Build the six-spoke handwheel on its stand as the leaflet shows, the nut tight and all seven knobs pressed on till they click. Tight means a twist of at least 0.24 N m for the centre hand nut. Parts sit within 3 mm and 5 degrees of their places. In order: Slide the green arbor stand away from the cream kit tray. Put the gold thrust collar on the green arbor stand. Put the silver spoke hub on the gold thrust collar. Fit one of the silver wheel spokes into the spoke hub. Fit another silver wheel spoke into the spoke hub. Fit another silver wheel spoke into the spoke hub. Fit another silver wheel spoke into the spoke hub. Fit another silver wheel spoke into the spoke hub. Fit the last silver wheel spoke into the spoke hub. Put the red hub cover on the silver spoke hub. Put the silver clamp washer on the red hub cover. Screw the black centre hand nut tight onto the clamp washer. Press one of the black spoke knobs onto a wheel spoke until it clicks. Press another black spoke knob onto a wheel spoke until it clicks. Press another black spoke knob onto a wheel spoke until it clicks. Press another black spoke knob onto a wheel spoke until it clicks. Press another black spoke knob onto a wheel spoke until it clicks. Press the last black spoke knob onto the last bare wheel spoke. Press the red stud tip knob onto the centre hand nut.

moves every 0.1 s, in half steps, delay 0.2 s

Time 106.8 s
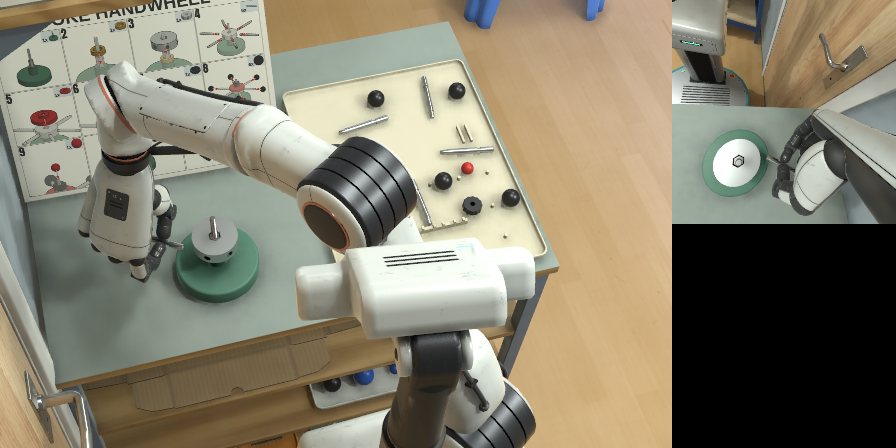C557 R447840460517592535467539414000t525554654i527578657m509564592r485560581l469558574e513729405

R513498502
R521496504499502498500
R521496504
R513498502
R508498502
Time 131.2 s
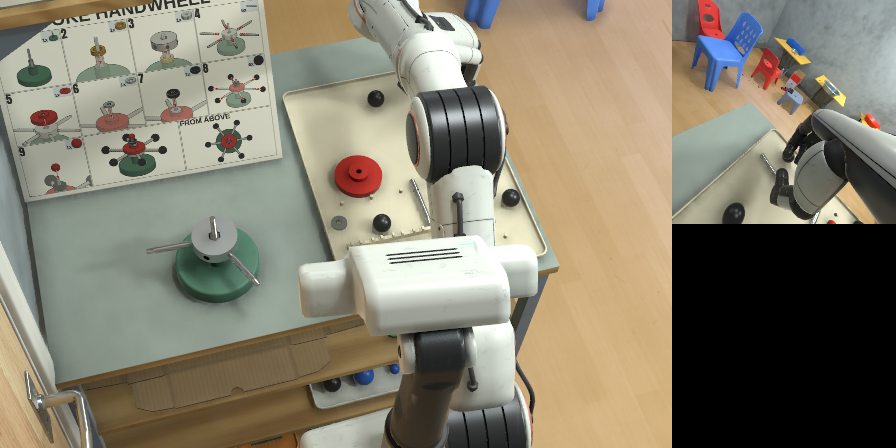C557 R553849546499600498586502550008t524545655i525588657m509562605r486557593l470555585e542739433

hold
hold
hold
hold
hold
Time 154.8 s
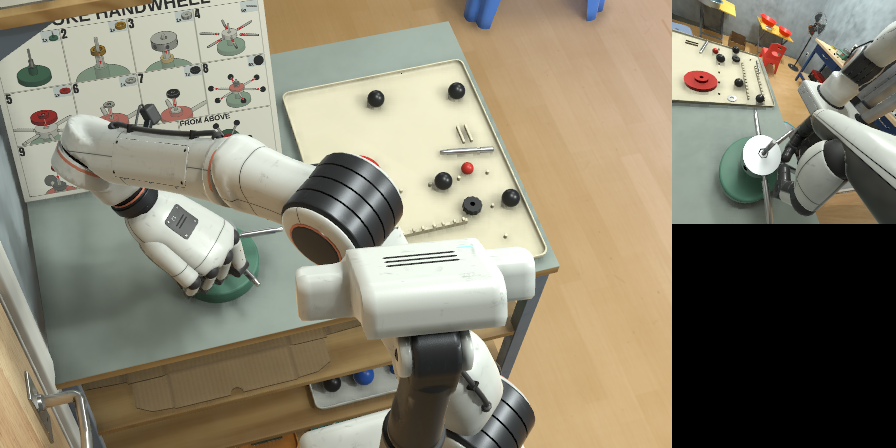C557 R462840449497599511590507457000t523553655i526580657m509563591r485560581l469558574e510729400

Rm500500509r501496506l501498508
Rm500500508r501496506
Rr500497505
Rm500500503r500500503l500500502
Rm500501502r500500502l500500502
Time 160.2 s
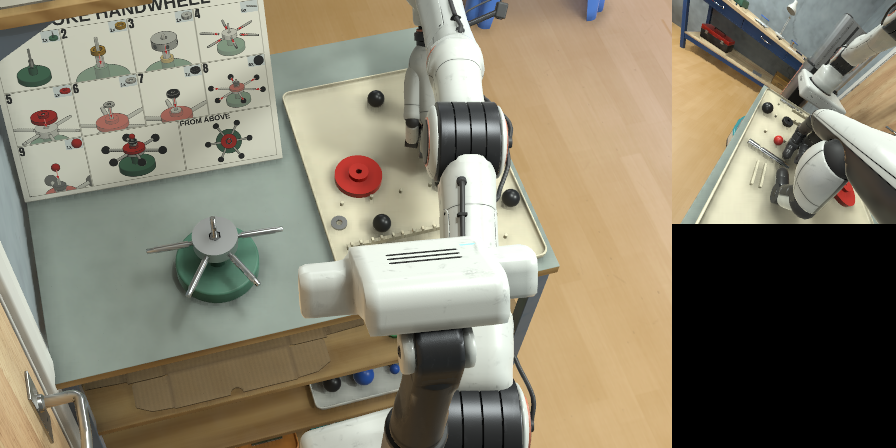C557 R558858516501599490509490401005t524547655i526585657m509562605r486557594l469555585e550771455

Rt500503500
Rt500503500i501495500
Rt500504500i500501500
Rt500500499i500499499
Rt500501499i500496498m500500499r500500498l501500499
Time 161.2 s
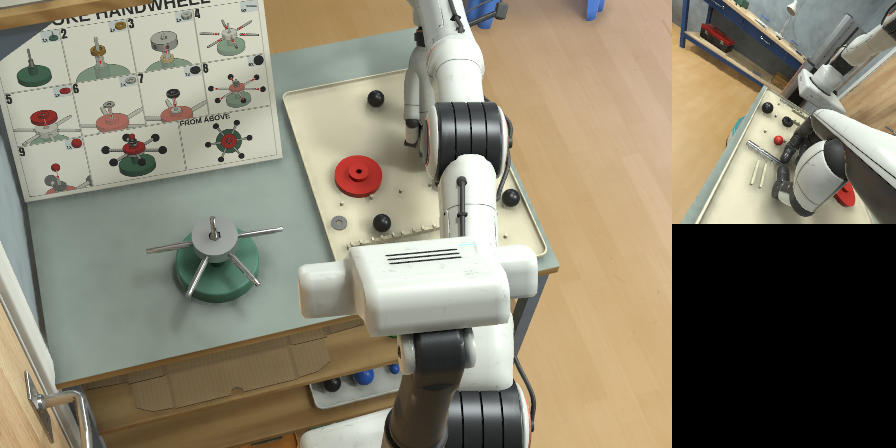C557 R558858516501599490509490401000t524552654i527576656m509561600r486557590l470556581e550771455

Rm500500496r500501496l500501497
Rm500501496r500501496l500501497
hold
Rm500501498r500502498l500500498
hold
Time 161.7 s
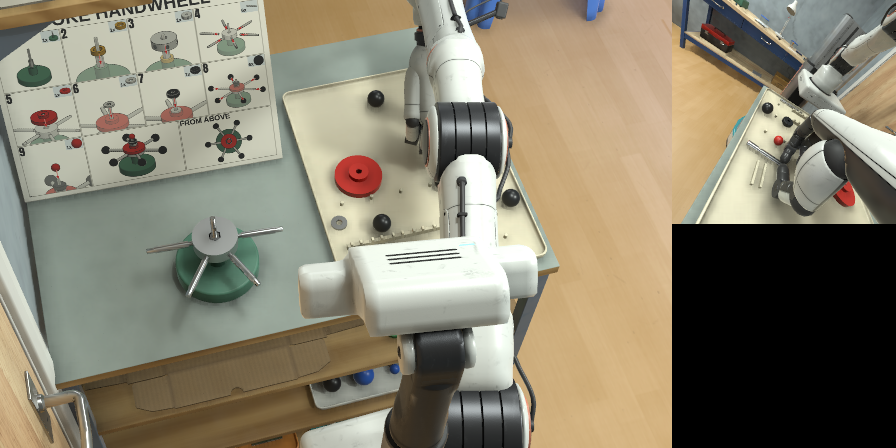C557 R558858516501599490509490401000t525553654i527576657m509562593r486558583l469558576e550771455

hold
R491498496
R481494495
R473494493
R470496492
R470498492
R468498493
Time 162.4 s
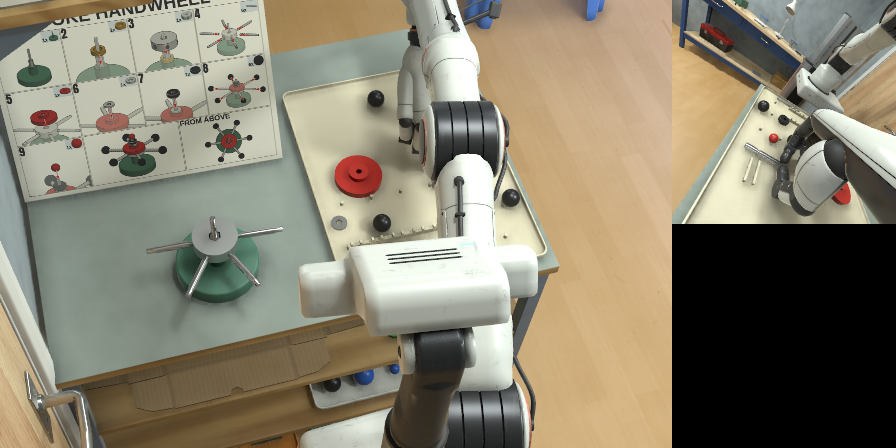C557 R555858515501599490509490401000t525552655i527576657m509563592r486560582l469558574e549770454

R470498492
R473498493
R471498494
R473498493
R473498493
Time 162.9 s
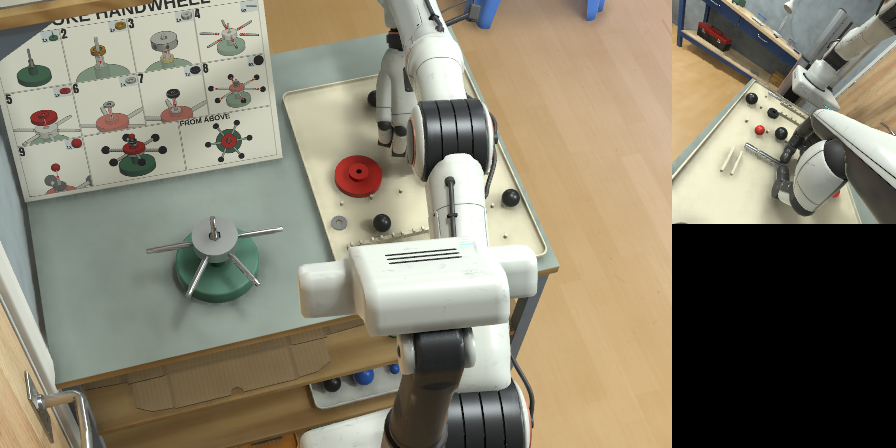C557 R546858514501599490509490401000t525552655i527576657m509563592r486560582l469558574e545768453

R471498494
R469498495
R471498494
R471498494
R474500495
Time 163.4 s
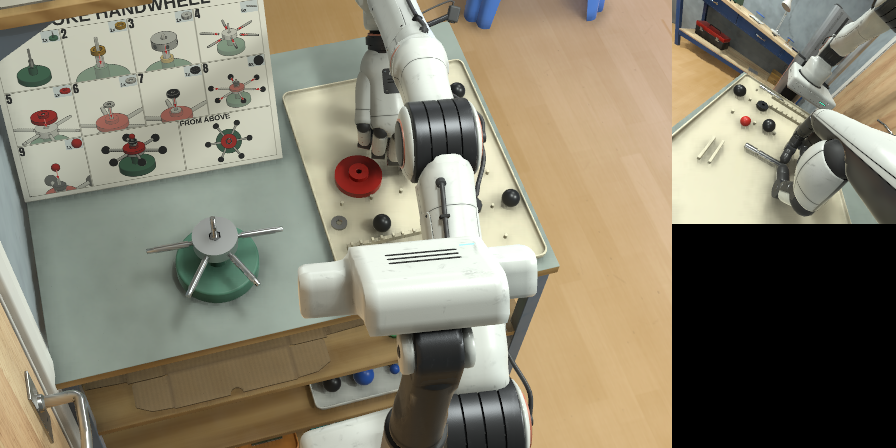C557 R538858513501599490509490401000t525552655i527576657m509563592r486560582l469558574e541768453

R486500496
hold
hold
hold
Rt500503499i500498499r500501499
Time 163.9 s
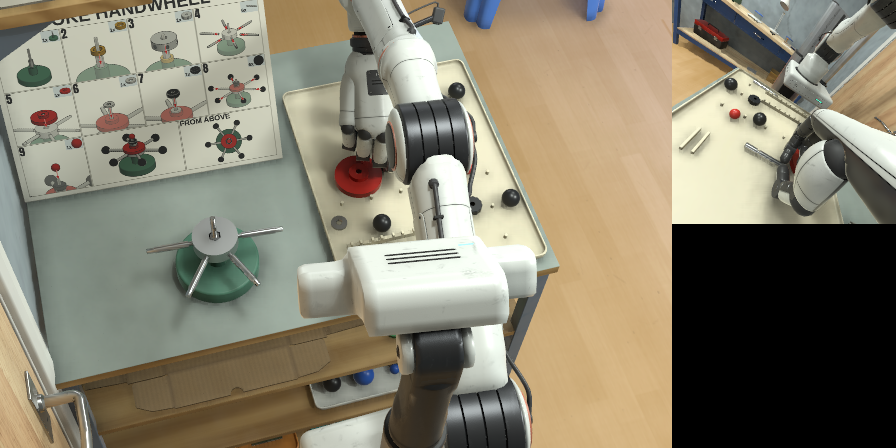C557 R533858512501599490509490401000t525552655i527576657m509563592r486560582l469558574e539768452

Rt500501500i500499500r500500499
Rt500499500i500501500r500499500
Rt500498500i500502500r500500501
Rt500497500i500502500
Rt500497500i500503500
Rt500494500i499509500m500499506r500498504l500499502
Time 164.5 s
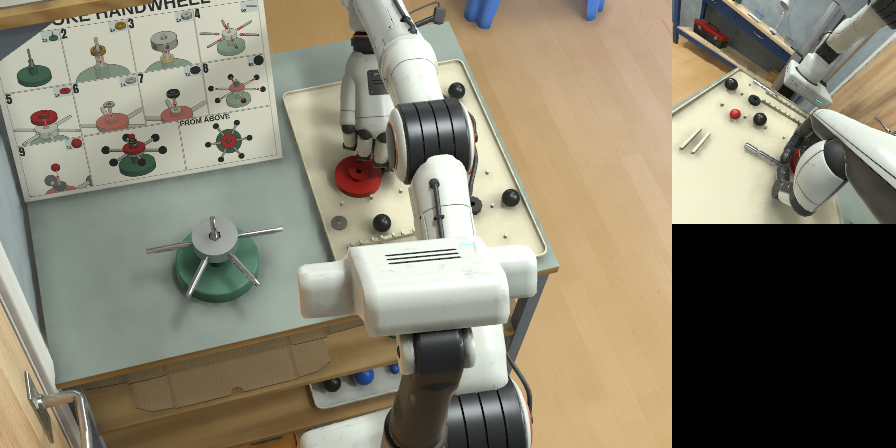C557 R533858512501599490509490401000t524551655i527577657m509563592r486559582l469558574e539768452

Ri498509500m500500508r500497505l501496504
Rt500498500m499500509r500496505l501498507
Rm499500507r500498504
Ri500500499m500500503r500500503l500501504
Rm500500503r500500503l500500503
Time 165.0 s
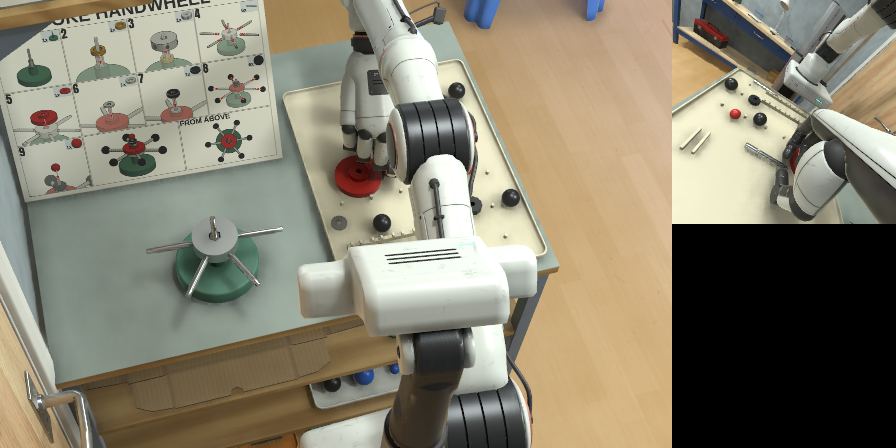C557 R533858512501599490509490401008t524545655i525587657m509562600r486556587l470555579e539768452

Rr500500502
Rr500501502l501500502
Rr499501502
R503496498
R503492498
R512472497503500501500
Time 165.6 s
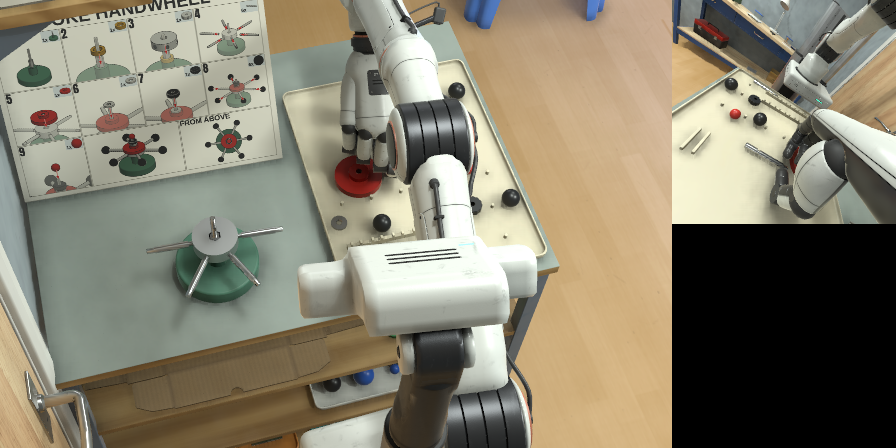C557 R533858512501599490509490401008t524546655i525588657m509562605r486556593l470556584e539768452

R524454497507500500500
R537452497512502500500
R540468497514504501500
R531490498512502500500
R520510498
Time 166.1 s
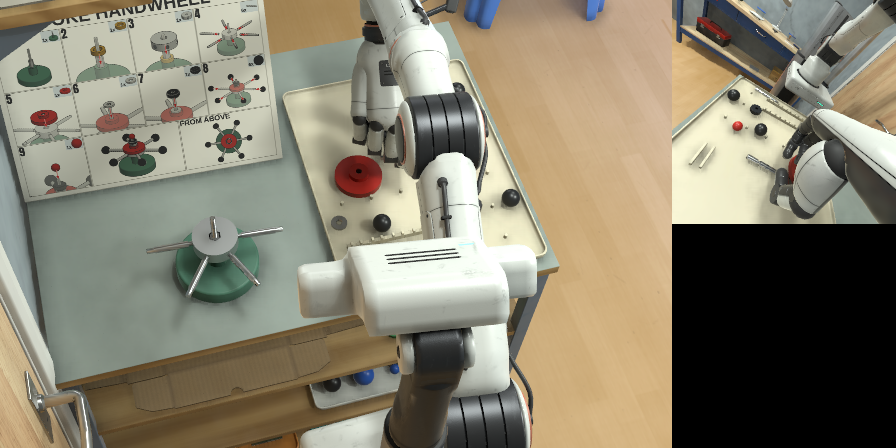C557 R538850512501600495509495401008t524546655i525588657m509562605r486556593l470556585e542759449

R506520499500500500500
R502520499
hold
R501500497
hold
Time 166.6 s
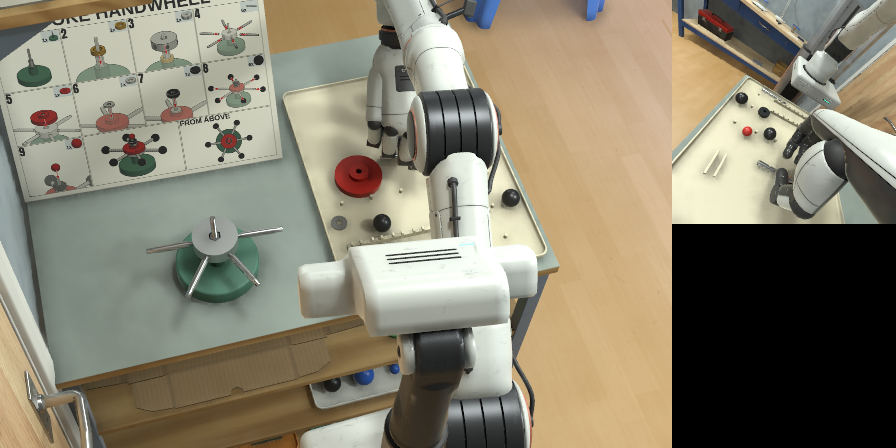C557 R543852513500600500508500400008t524546655i525588657m509562605r486556593l470556585e544756447

hold
R500518500
R500534500
R500530500
R500516500
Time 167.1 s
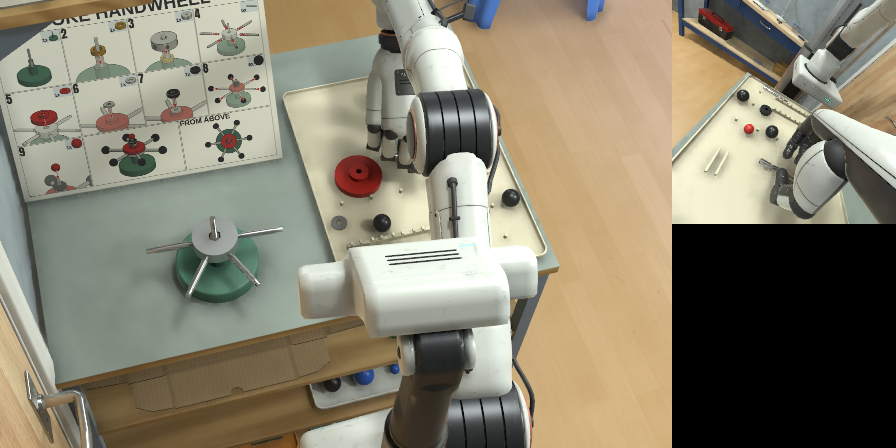C557 R543855513500600500508500400008t524546655i525588657m509562605r486556593l470556585e544757448

hold
hold
Rt500503500i500498501
Rt500505500i500496501
hold
R502502499t500504500i501495500
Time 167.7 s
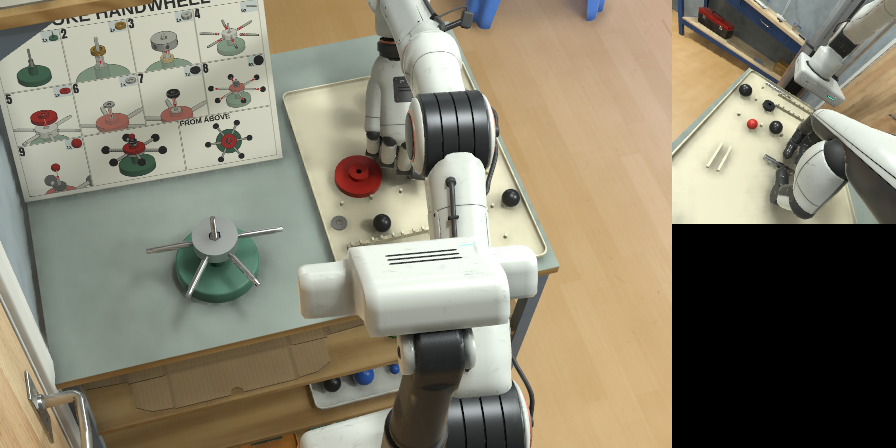C557 R543859513500600500508500400007t524546655i525588656m509562605r486556593l470556585e544759449

Ri501495500
Rt500503500i501495500
Rt500503499i500495500
Rt500504499i500495500
Rt500504500i500495500
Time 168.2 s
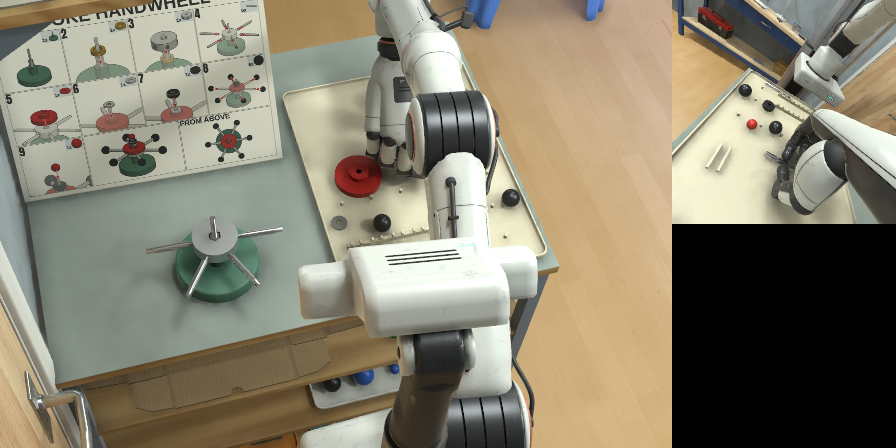C557 R543858513500600500507500400000t524552655i526582657m509562605r486556593l470556585e544759449

Rt500500499i500499499r500501500l500500499
Rt501501498i501497498m500500496r500501497l500500496
Rr500500496l501500496
Rt500503499i500497499m500500495r500500496l501501496
Rm500500495r500500496l501501496
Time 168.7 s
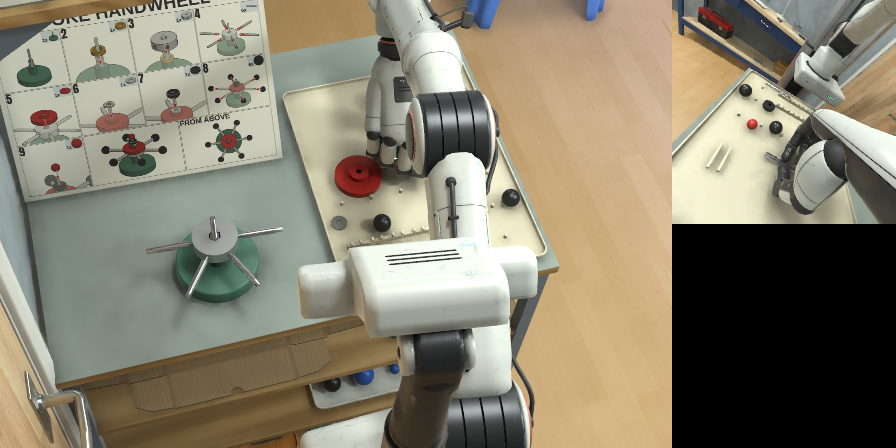C557 R543859513500600500507500400000t524554654i526580656m509562604r486557592l470556583e544759449

R502498499r500501496
R502490499m500500496r500501496l500501497
R502480499m500500496r500501496l500501497
R502464499i501497499m500500496l500501497
R502456499m500501497r500502498
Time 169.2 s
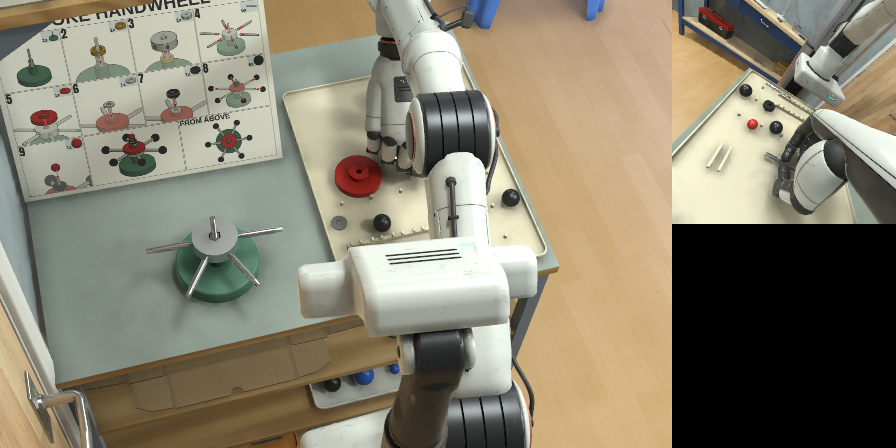C557 R543858513500600500508500400000t524555654i526580656m509562596r486557586l470557577e544759449

R502468499
Rt501503499i500497498r499502499
hold
hold
R486482488502486508500
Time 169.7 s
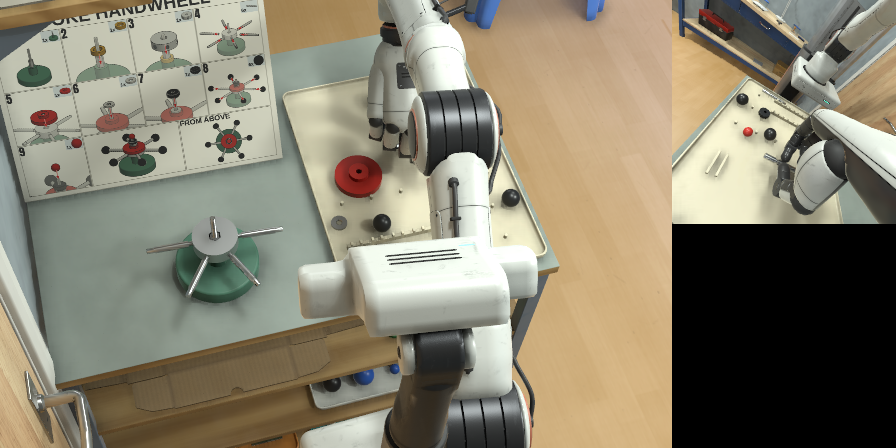C557 R543851513500600500508500400000t524555654i526579656m509563592r486560582l469558574e544756447

R470468481504470519500
R464466477506456526500
R466480478507446531500
R468486477508442533500
R468486477508442533500
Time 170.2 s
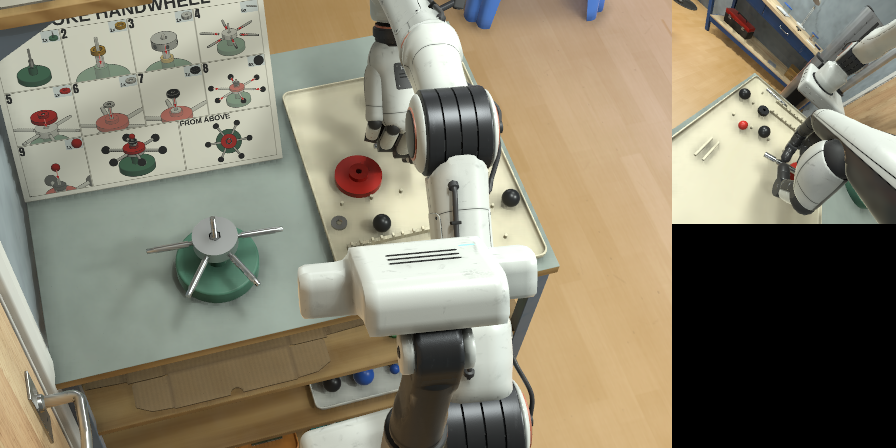C557 R537846510488599502528505404000t525555654i526579656m509563592r485560582l469558574e543748442

R470486481509442532500
R470488485511442531500
R470490485512442528500
R470490485512440528500
R472490484513440527500
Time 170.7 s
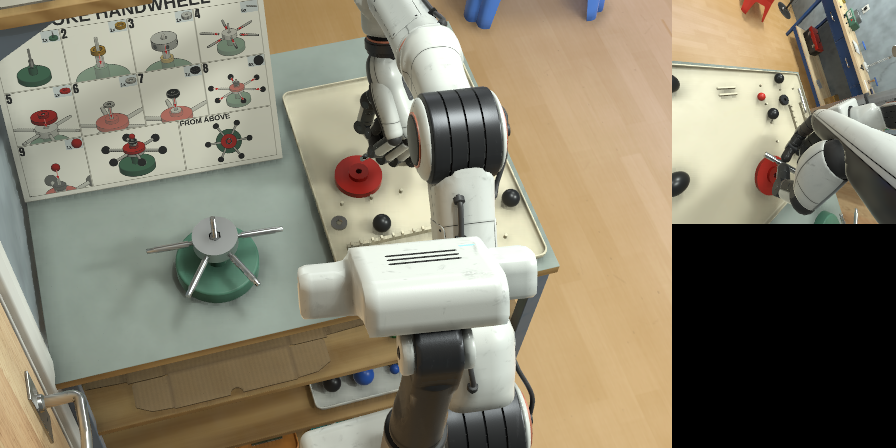C557 R526843505458591494570528434000t525555654i526579656m509563592r485560582l469558574e542736431

R469490483515440526500
R468490484516442523500
R469490486516440523500
R469488486517440520500
R467488487520440518500
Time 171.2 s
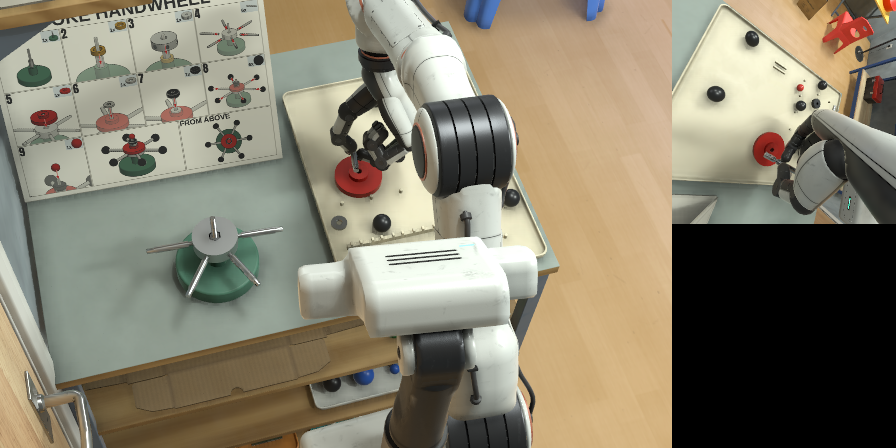C557 R517840500445580476583553486000t525555654i526579656m509563592r485560582l469558574e542729421

R464488486522440517500
R463490485521440516500
R463490485523440515500
R463490485525440511500
R462488483527440510500
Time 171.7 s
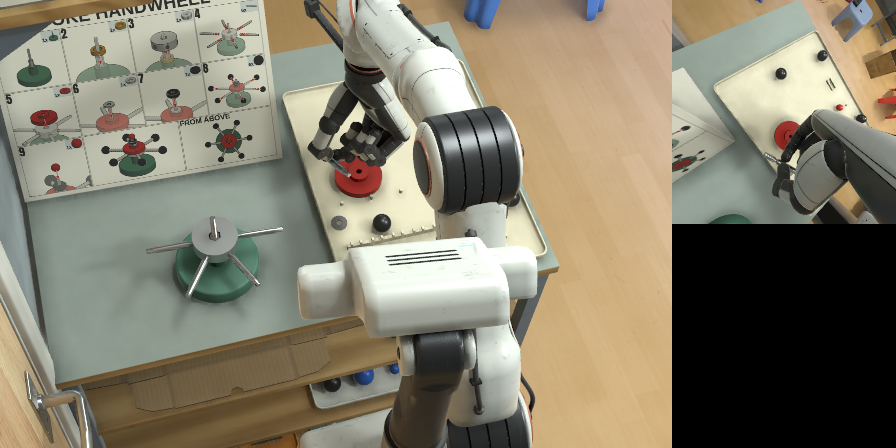C557 R507838495451576457564565542000t525555654i526579656m509563592r485560582l469558574e542724413

R461490481526440508500
R460490479526440505500
R457488479528438504500
R458490476528440504500
R458492476529442502500
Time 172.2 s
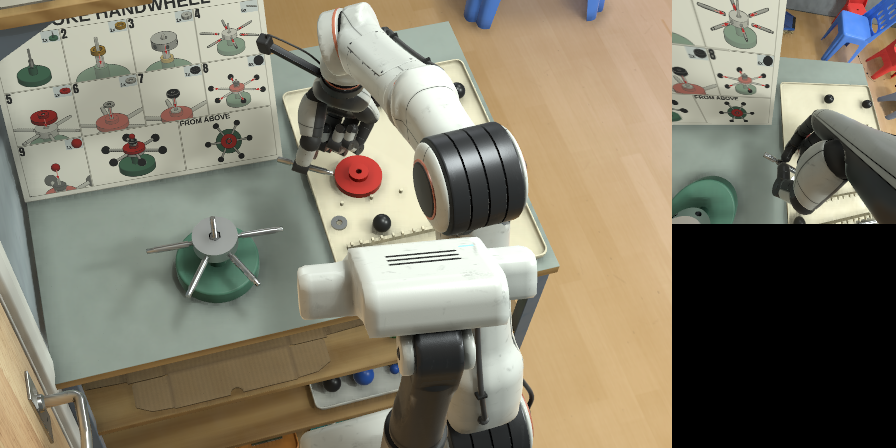C557 R498836490473584452520553582000t525555654i526579656m509563592r485560582l469558574e541720403

R457494474530442499500
R455494471530442499500
R453498467527442498500
R453502467527446498500
R460510472518464499500
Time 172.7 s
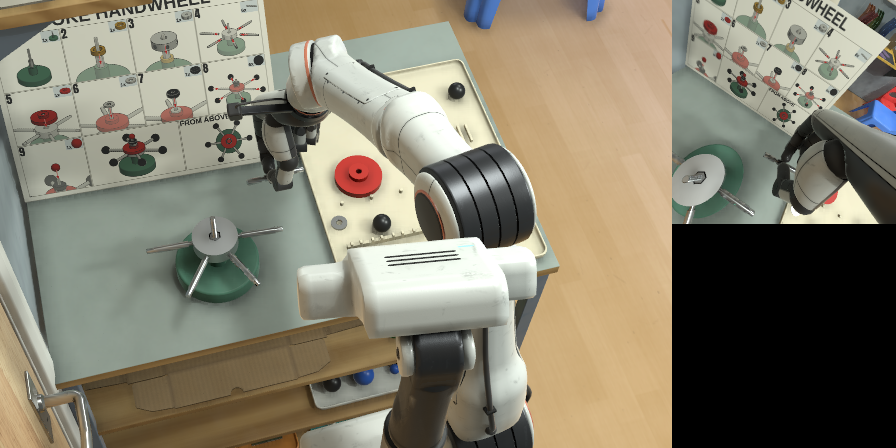C557 R487835484499595469467529590000t525555654i526579656m509563592r485560582l469558574e541717394

R472516477509482499500
R481520483504492502500
R487518487
R495510491
hold
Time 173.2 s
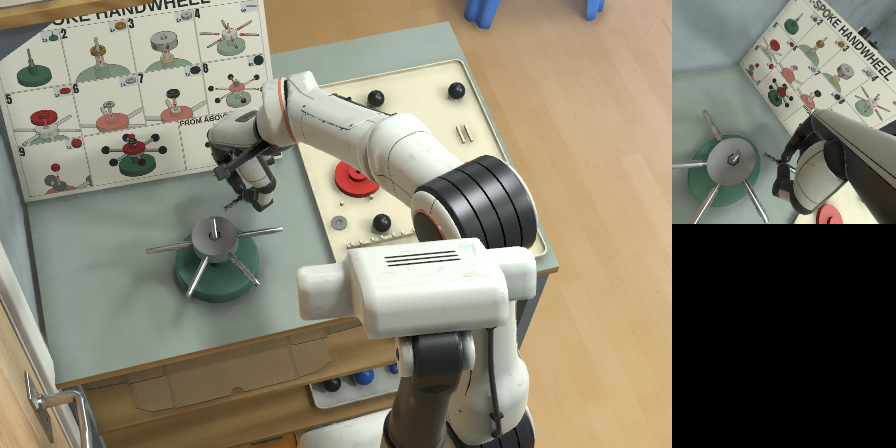C557 R478839479509598484441518579000t525555654i526579656m509563592r485560582l469558574e540716390

hold
hold
hold
hold
R504498500
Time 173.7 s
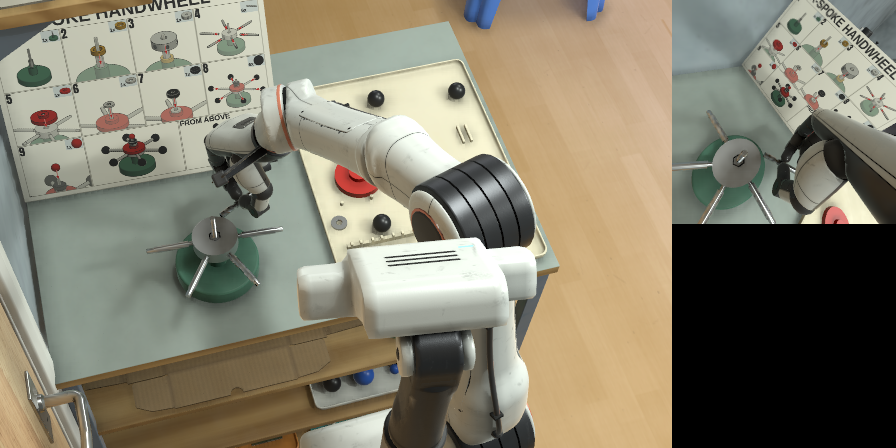C557 R477840478508598484441517579000t525555654i526579656m509563592r485560582l469558574e540716390

hold
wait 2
R503498498497502502500
R503496494496504505500
R502496487
R499496482
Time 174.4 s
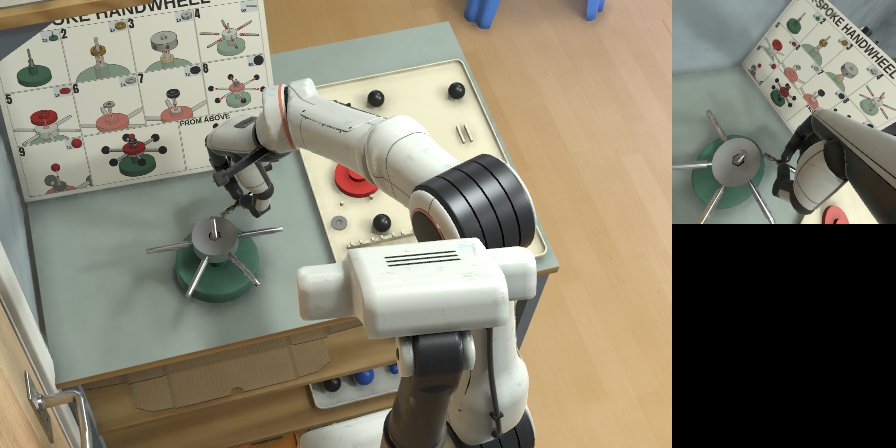C557 R477840478507598483441518579000t525555654i526579656m509563592r485560582l469558574e540716390

R497498483
R499498487
R502498492
R505498492498500501500
R506500494
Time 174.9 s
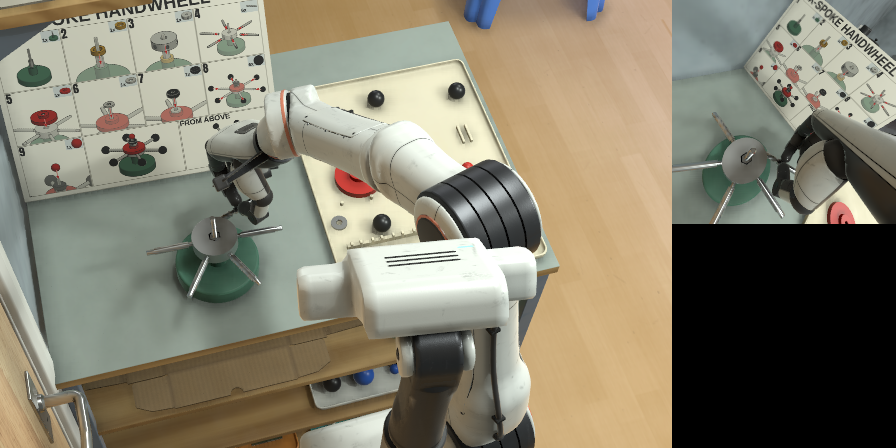C557 R476840474505598482442518580000t525555654i526579656m509563592r485560582l469558574e541715388

R506500494500498500500
R501500497504484502500
R495498503505470504500
R492498507503464505500
R491498505503464505500
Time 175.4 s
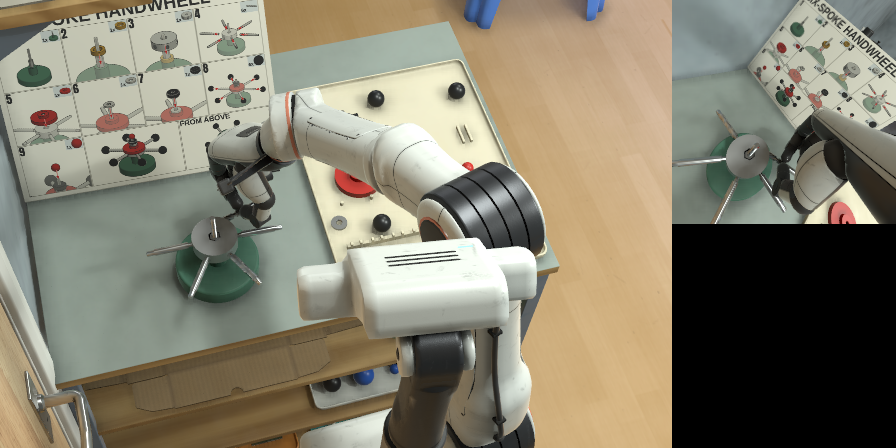C557 R477840473505598483438516577000t525554655i526579656m509563592r485560582l469558574e542715387

R490498503504464507500
R490498503502466508500
R489500502502464508500
R488500500502466508500
R491498493500480504500
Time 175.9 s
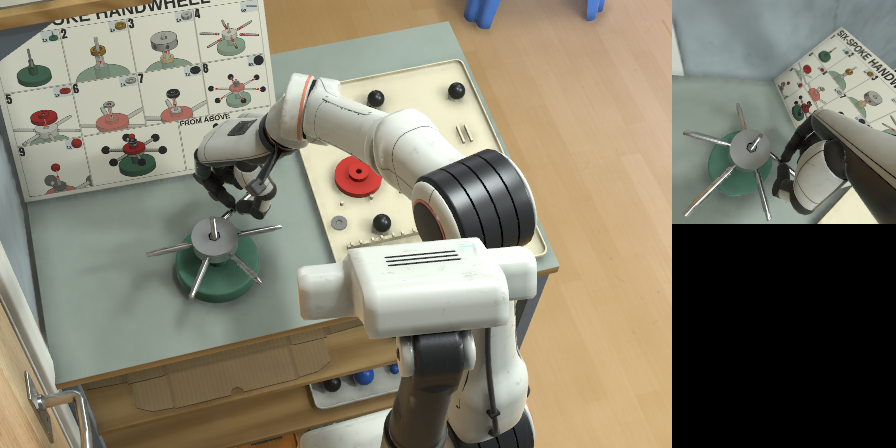C557 R474840475506599488415511552000t525554655i526579656m509563592r485560582l469558574e540717393

R495498487
R497498483500498500500
R497500483
R497500483
R498498485t500503498
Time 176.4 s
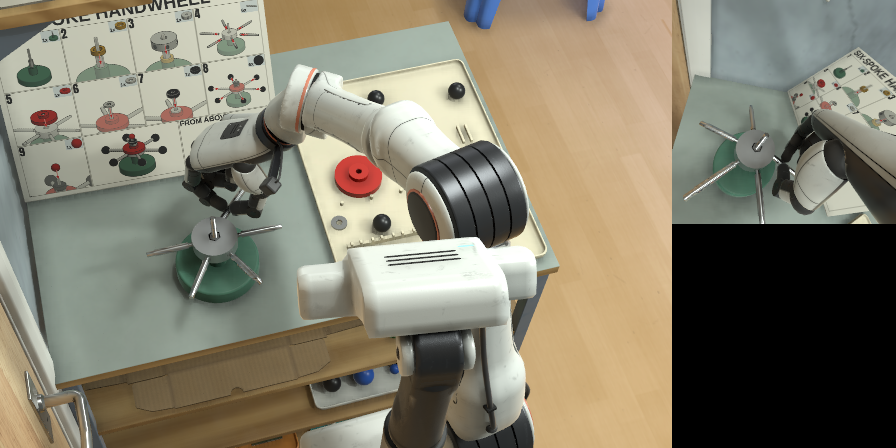C557 R472840474505599490407508537000t524554655i526579656m509563592r485560582l469558574e540717395

hold
Ri501496499
hold
hold
Rt500501499i500498499
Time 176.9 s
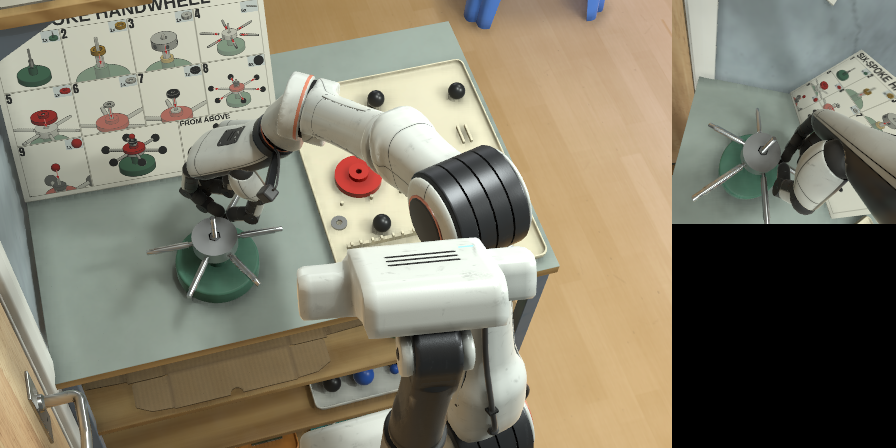C557 R471840471505599490407508537000t524555654i526579656m509563592r485560582l469558574e540717394

R502498499t500501500i500500499
Rt500499500i500501500
Rt500498500i500502500
Rt500497500i499503500
Rt500497500i499504500
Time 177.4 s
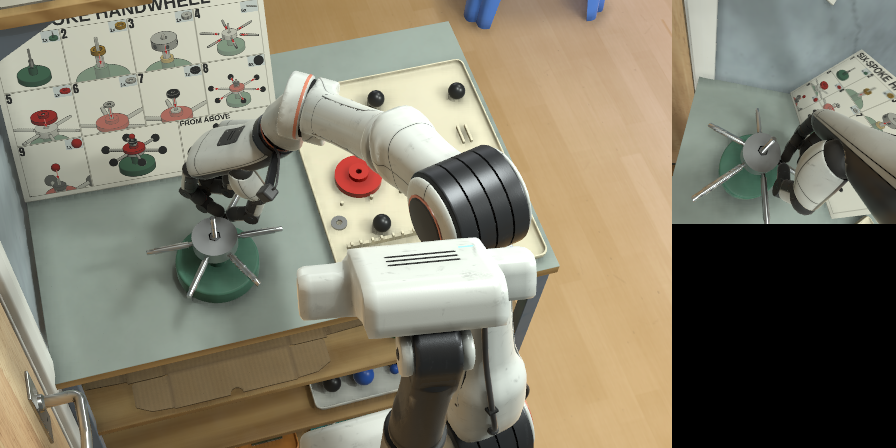C557 R471840471505599490407508537000t524554654i526579656m509563592r485560582l469558574e540717394

Rt500494500i499506500m500500503r500499503l500499502
Rt500494500m500501506r500500505l500499505
Rm500500509r500500506l500499504
Rm500501506r500500505
Rm500500503l501500502
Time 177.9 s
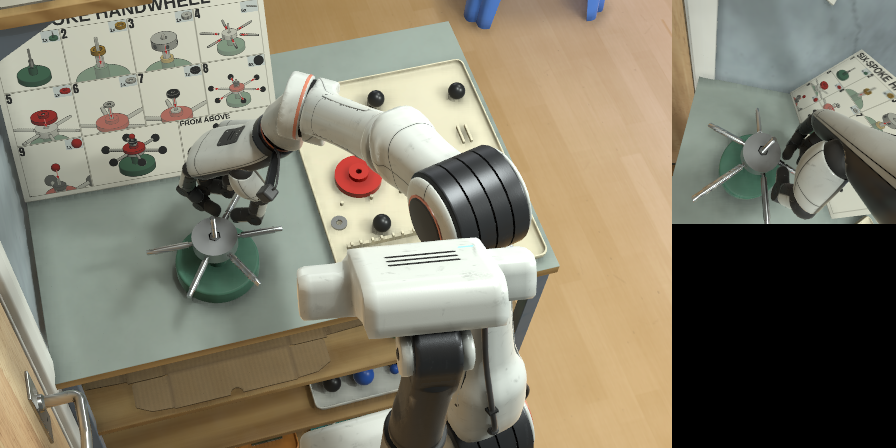C557 R471840471505599490407508537006t524548654i525586656m509563595r486559585l469557577e540717394

Rm499500503r500500503l501500502
Rl501500502
Rr500499502l500500502
R501494502m500499502l500500502
R502486503r500499501l500500502
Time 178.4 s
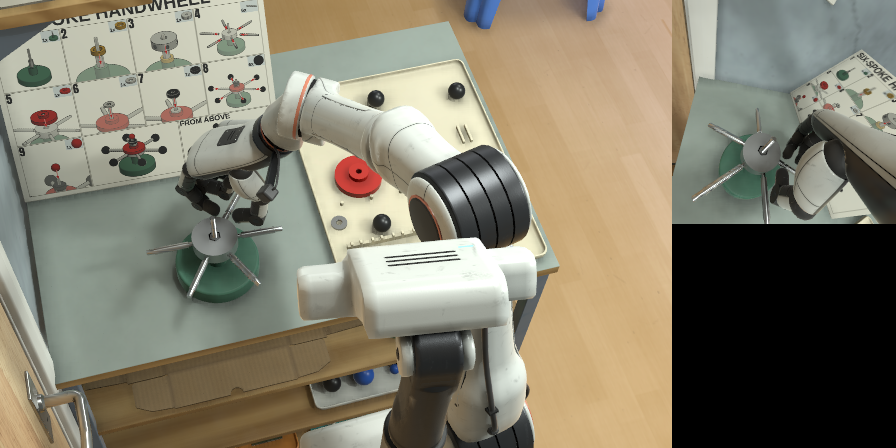C557 R471840471505599490407508537008t524546654i525588656m509563603r486559591l469557581e540717394

R503480505m500499502r500499501
R502478508r500499501l501499501
R503482505r500499501l501499501
Rl501499501
hold
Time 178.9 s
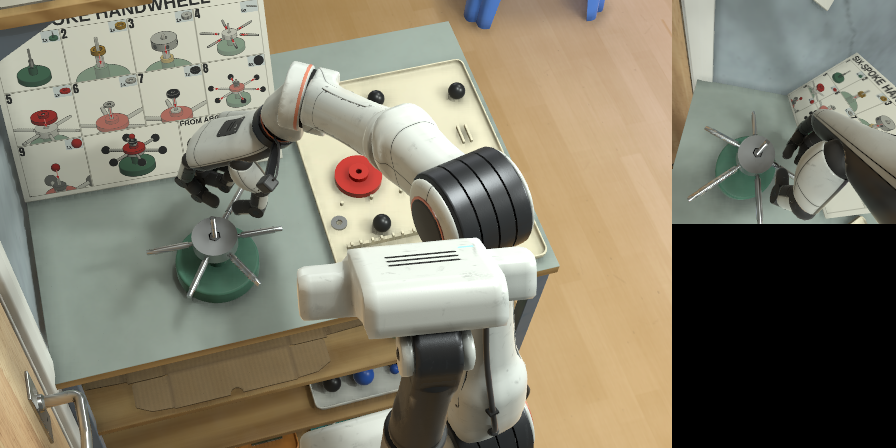C557 R471836473504599490407508537008t524546654i525588656m509561605r486557593l469556584e540717393

hold
R507480508510494506500t501499500i500501500
R513464518517490509500
R514476520513494506500t500499500
R510504517506496503500
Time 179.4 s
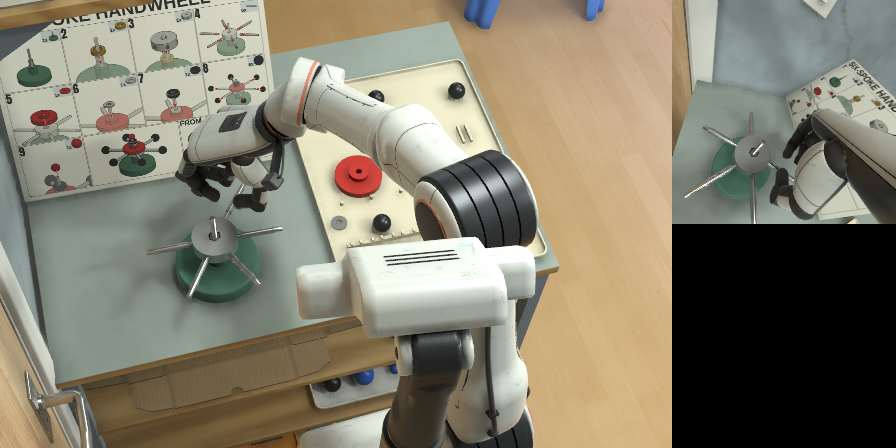C557 R472833475502600495406504534008t525545654i525588656m509561605r486557594l470555584e541716392

R506518510
R502520503
hold
hold
R502498499
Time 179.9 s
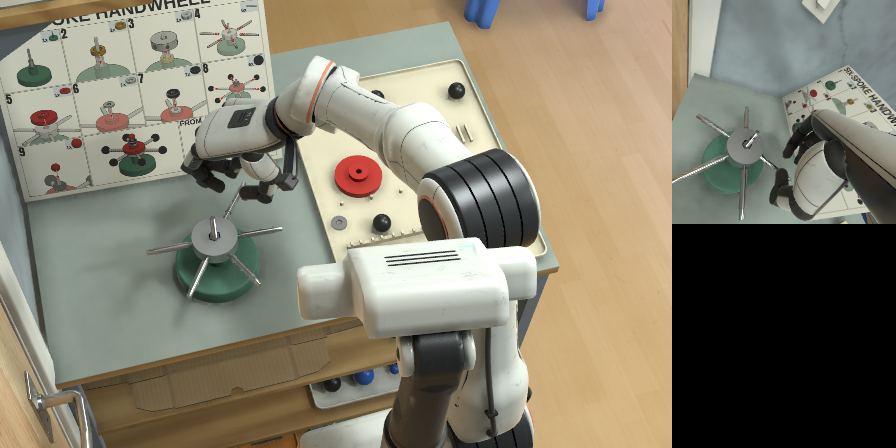C557 R473835478500600500405500532009t524545654i525589657m509561605r486557594l470555584e542716393

hold
R502500499
R502512496
R502524496
R502524499
